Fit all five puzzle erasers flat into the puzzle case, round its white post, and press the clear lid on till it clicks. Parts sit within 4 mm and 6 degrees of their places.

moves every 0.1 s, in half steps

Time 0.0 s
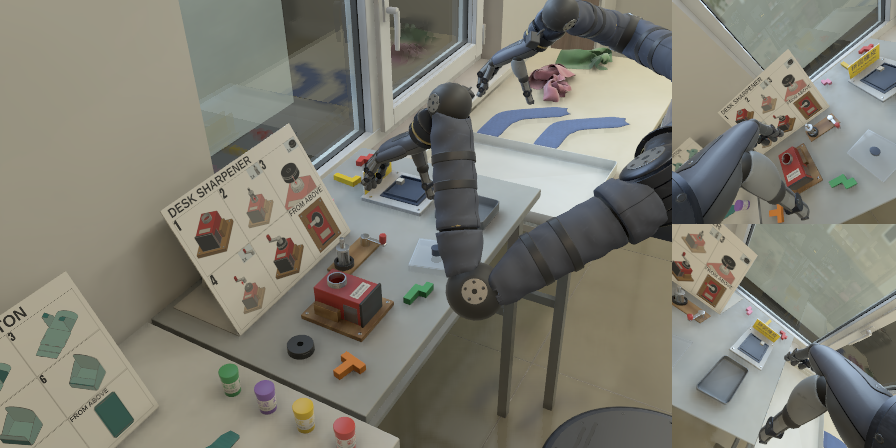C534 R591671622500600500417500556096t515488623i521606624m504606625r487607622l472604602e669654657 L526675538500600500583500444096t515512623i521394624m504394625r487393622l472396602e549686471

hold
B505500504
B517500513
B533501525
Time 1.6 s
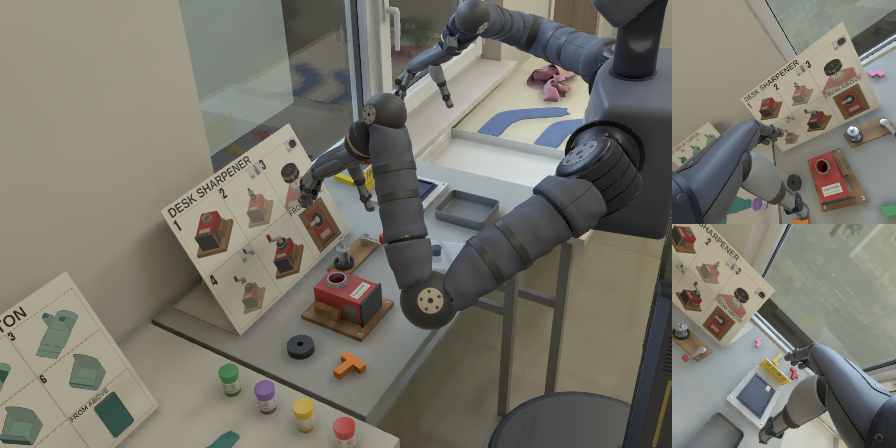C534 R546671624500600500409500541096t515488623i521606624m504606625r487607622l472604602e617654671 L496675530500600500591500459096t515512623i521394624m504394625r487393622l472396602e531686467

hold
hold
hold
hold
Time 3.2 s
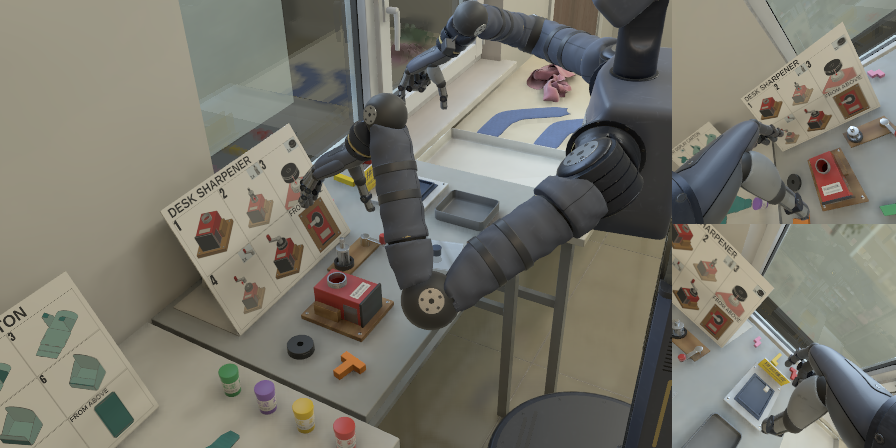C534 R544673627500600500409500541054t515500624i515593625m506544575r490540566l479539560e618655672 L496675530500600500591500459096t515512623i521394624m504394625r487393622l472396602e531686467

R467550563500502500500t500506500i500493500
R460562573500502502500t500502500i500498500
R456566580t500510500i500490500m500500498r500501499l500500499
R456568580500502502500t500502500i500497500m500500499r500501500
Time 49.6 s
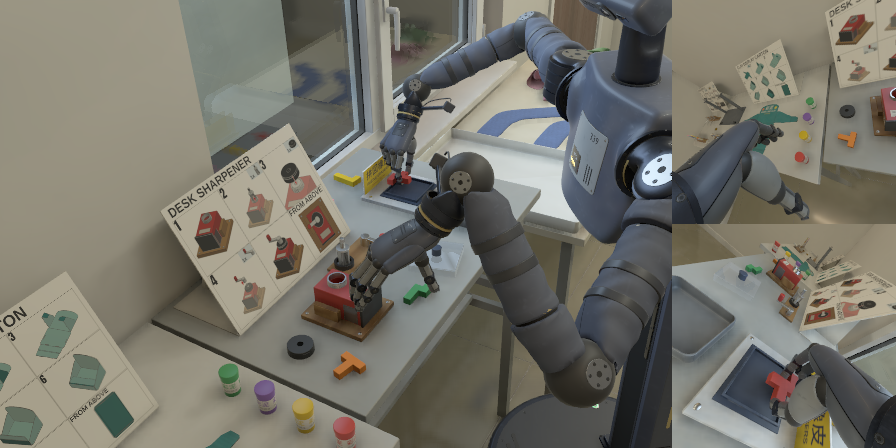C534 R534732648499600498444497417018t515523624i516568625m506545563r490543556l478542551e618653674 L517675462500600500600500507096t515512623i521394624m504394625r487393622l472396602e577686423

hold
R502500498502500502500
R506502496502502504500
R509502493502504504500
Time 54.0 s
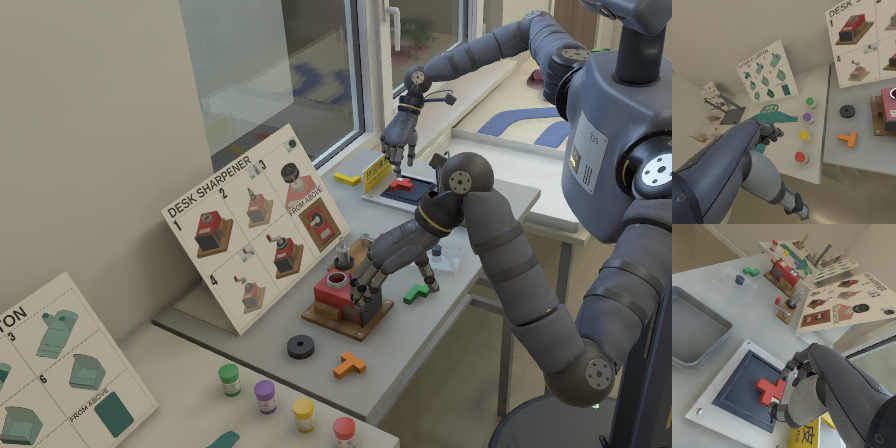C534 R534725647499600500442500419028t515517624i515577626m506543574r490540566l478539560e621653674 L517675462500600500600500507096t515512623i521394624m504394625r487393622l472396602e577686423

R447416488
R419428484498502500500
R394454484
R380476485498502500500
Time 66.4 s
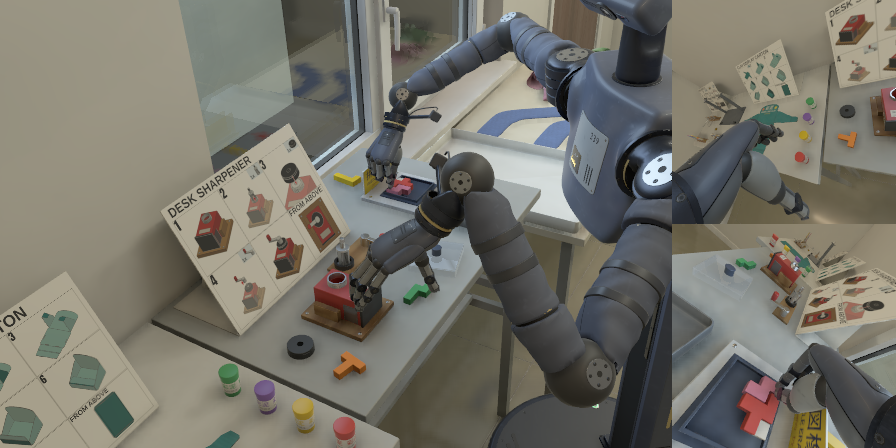C534 R525734641499600500444499417000t514540624i518549625m507544570r491540562l479539556e607653673 L517675462500600500600500508096t515512623i521394624m504394625r487393622l472396602e577686423

Rm500500497r499500497l500500498
R500500500500500500500t502514495i501488495m500500497r499500497l500500498
Rt502512496i500491496m500500497r500501498l500501498
Rt502514496i501489496m500501498l500501499
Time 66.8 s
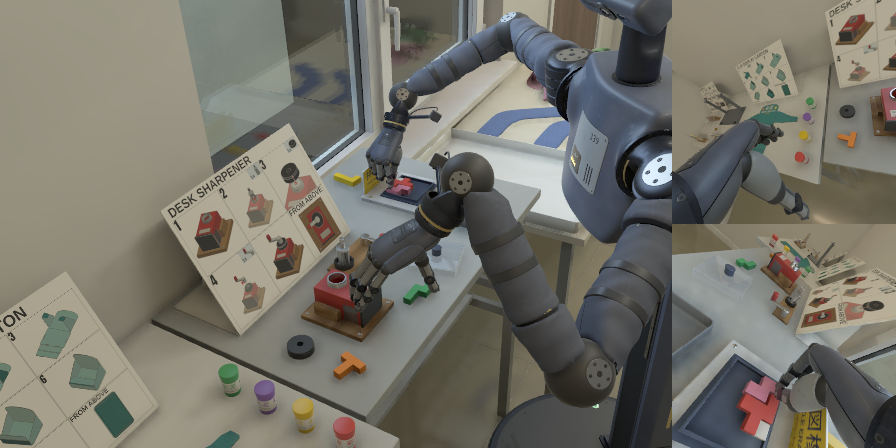C534 R525734641499600500444499417000t514540624i517549625m507544566r490540559l479540553e607653673 L517675462500600500600500507096t515512623i521394624m504394625r487393622l472396602e577686423

Rt503520492i503482492r500502499l500501499
R500502502m500501498l500501499
Rt502515494i502486494r499501499
R502502500500500498500t502513495m500500499
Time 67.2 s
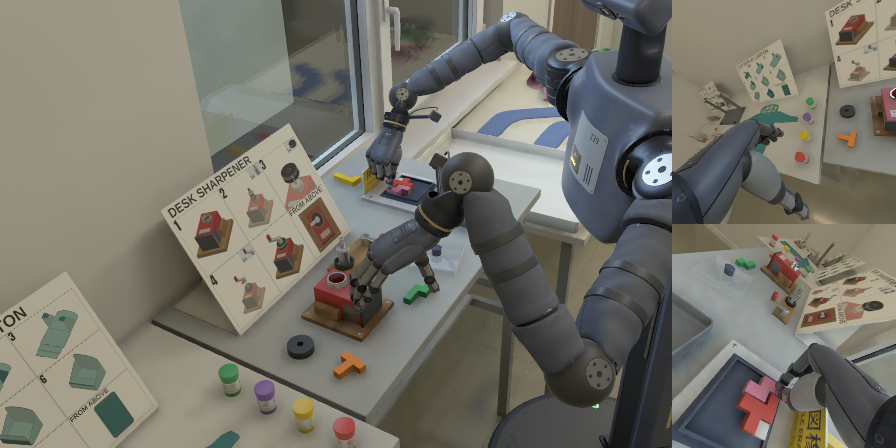C534 R525734641499600500444499417000t514541624i517550625m507545564r490542558l478541552e607653673 L517675462500600500600500508096t515512623i521394624m504394625r487393622l472396602e577686423

R502500500t503516494i502484493
R500492502t504519493i504482492r500501499
R500482502
R500472500m500500499r500501499
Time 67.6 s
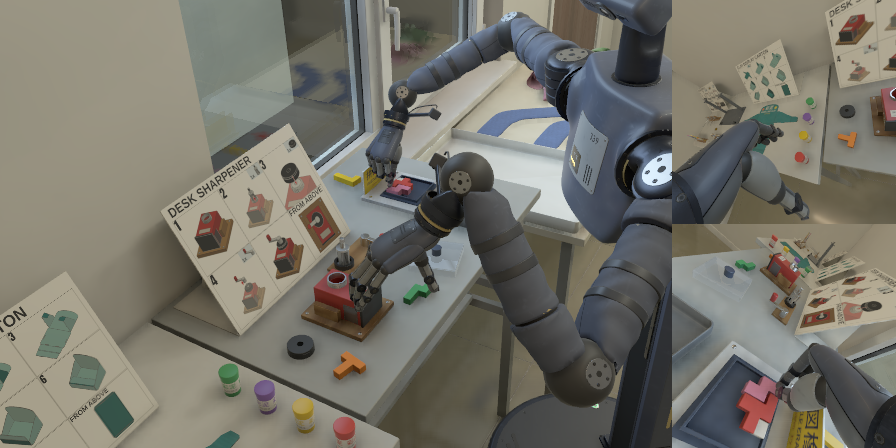C534 R525732641500600500444500417000t513541624i517550625m507545564r490543557l478541552e608652673 L517675462500600500600500508096t515512623i521394624m504394625r487393622l472396602e577686423

R502470498t504519492
R502476498l500501499
R502486502
hold
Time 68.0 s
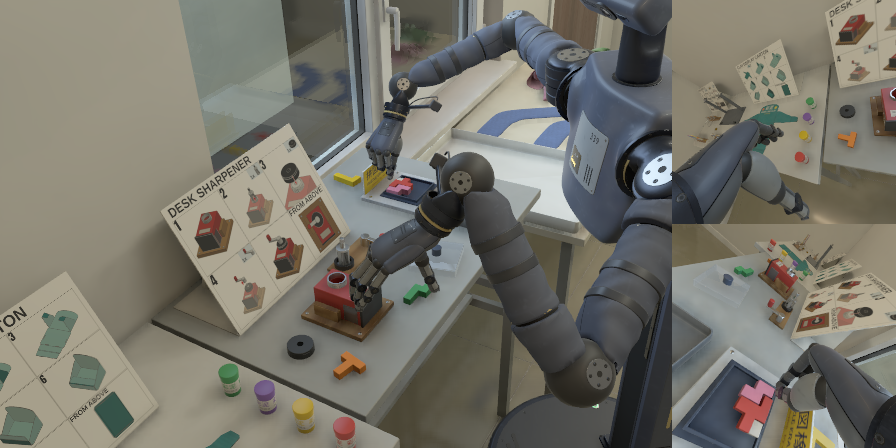C534 R525727641500600500444500417000t513542624i517550625m507545563r490543556l478542551e610652673 L517675462500600500600500508096t515512623i521394624m504394625r487393622l472396602e577686423

hold
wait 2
Li499500500m500510500r500504501
Li497500500m500534493r500524499l501512505
Li495500500m501554471r501557481l505543504
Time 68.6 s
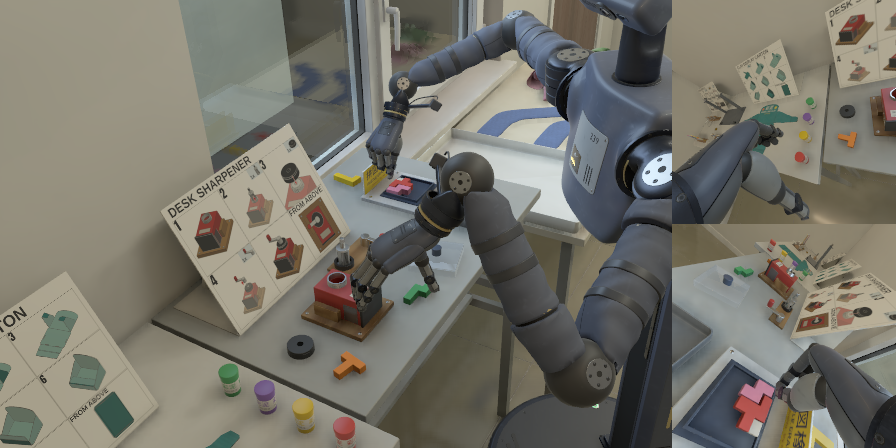C534 R525727641500600500444500417000t513542624i517550625m507545563r490543556l478542551e610652673 L517675462500600500600500508095t515512623i520394624m504409624r487402623l472399604e577686423

Li495500500m502547457r502558455l507562480
Lm502525463r503535451l505548456
Lm501507482r501510470l502519460
Lm500502493l500501477
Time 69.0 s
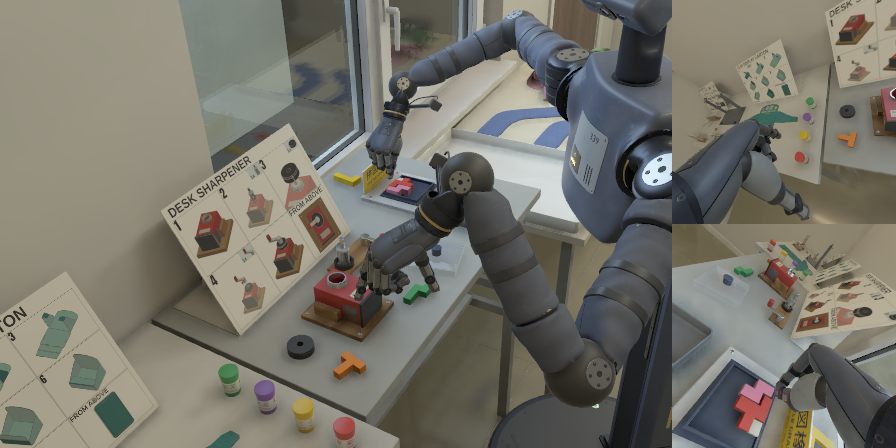C534 R525727641500600500444500417000t513542624i517550625m507545563r490543556l478542551e610652673 L517675462500600500600500508072t515512623i515395624m506456580r490460572l478462568e577686423

Lm500500495r500500498l501500495
Lr500500498l501500498
Ll501500498 B500500496
Lr500500498l500500498 B500500485
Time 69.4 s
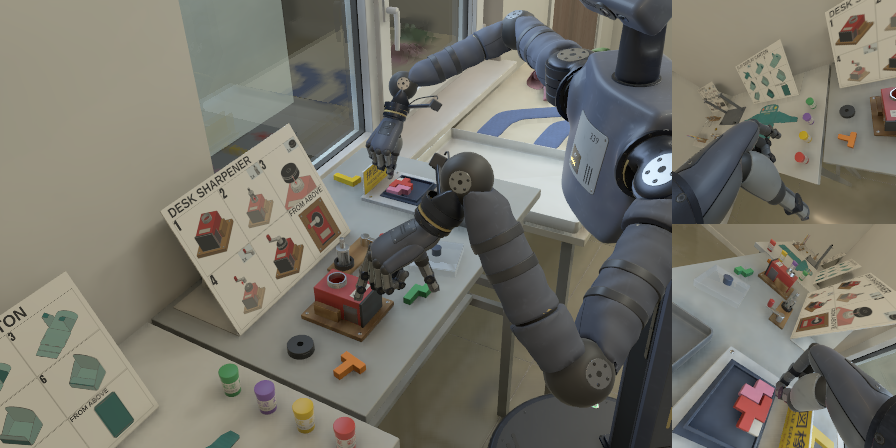C534 R526727641500600500443500418000t513542624i517550625m507545563r490543556l478542551e610652673 L517675462500600500600500507072t515512623i515395624m506456575r490461569l479462561e577686424

Lr500500498l500500499 B500500470
R502500504 L500500504l500499499 B500500457
R502500504500500500500 B500500446
R502500502 L500498504r500499499 B500500437
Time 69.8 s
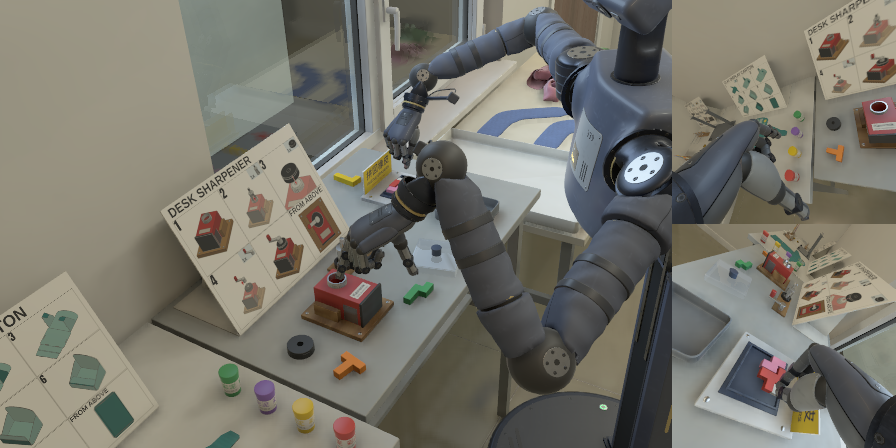C534 R540727655500600500434500425000t513542624i517550625m507545563r490543556l478542551e627652676 L508675478500600500600500495072t515512623i515395624m506456575r490461567l479461560e563686432

R502500500 B500500431
R502500500 Lr500499499 B500500429
L500500500 B500500430
B500500434
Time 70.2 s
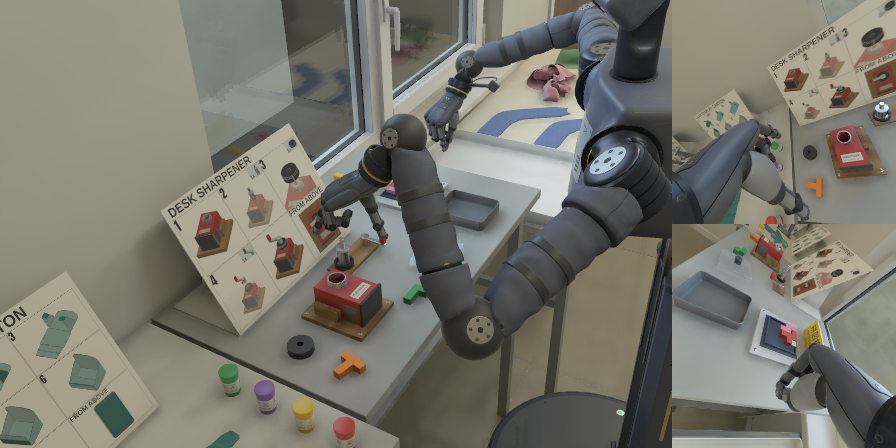C534 R568727674500600500419500441000t513542624i517550625m507545563r490543556l478542551e658652675 L499675508500600500596500473072t515512623i515395624m506456575r490460566l479461559e543686451

B500500441
B500500450
B500500462
R498498498 B500500475
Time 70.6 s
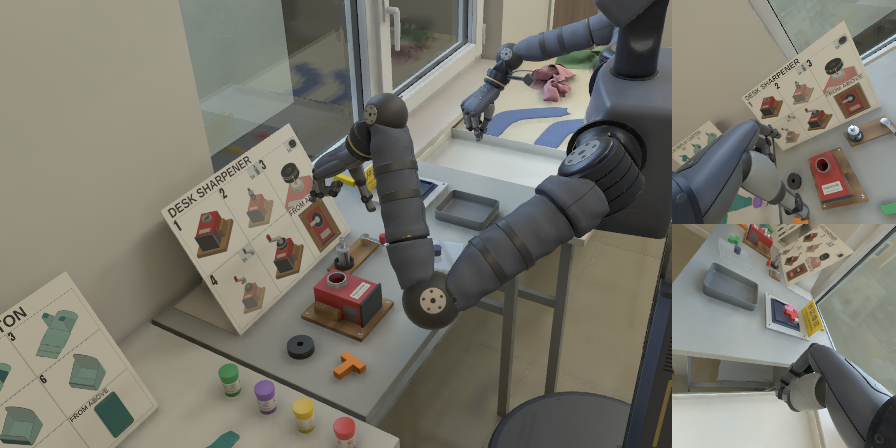C534 R591727684500600500411500455000t513542624i517550625m507545563r490543556l478542551e680652671 L496675531500600500591500459072t515512623i515395624m506456575r490460566l479461559e530686468

L500500496 B500500489
R496500498 L500500494
hold
hold
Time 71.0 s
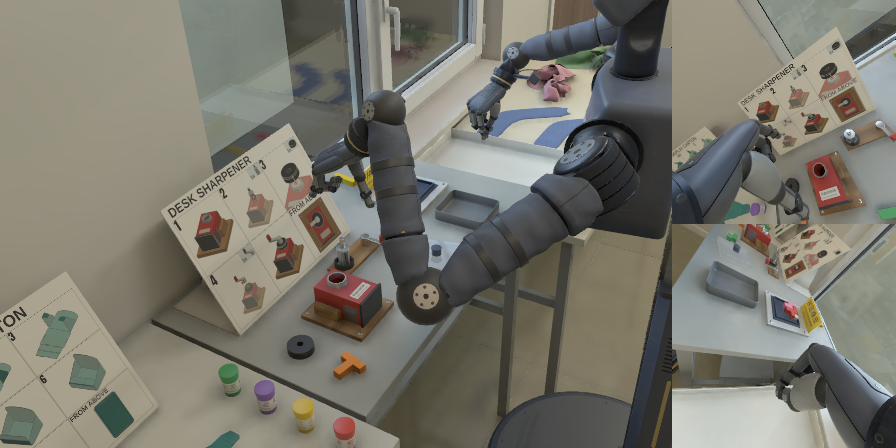C534 R593727684500600500410500456000t513542624i517550625m507545563r490543556l478542551e682652670 L496675533500600500590500457072t515512623i515395624m506456575r490460566l479461559e529686470

hold
hold
L499512490500490500500t500497501i500508502e506496479
L498528474500478500500t500489502i500517502e514492453
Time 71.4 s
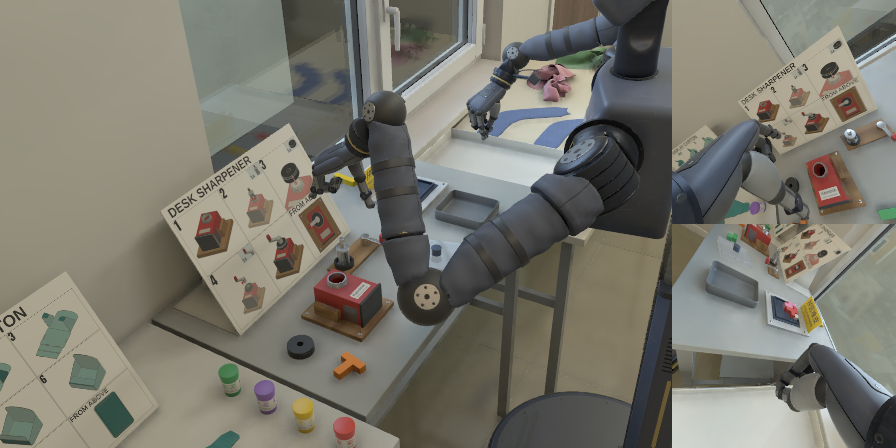C534 R593727685500600500410500456000t513542624i517550625m507545563r490543556l478542551e682652670 L496676532500600500591500460070t515512623i515397624m506456575r490460566l479461559e530686468

L498550454500464500500t500489501i500516501e526486426
L497568438500452500500t500488500e537478409
L496574430500446502500t500491500i500503500e541468408
L496576428500444502500t500493501i501509500m500500499r500500499e540466423
